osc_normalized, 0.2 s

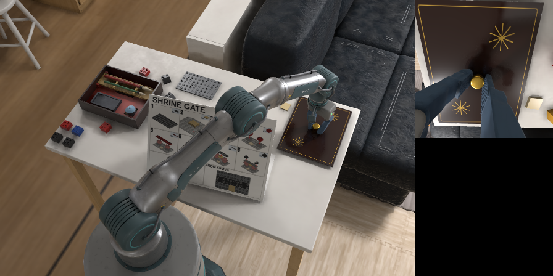R 520 -538 25, 1 0 -100, 59 81 0, 24. Base. Camera -457 -317 1376, 56 10 -82, 7 -100 -7

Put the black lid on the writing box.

[0.001, 0.003, 0.097, 0.000, 0.000, 0.000, 0.99, 0.000, 0.000, 0.000]
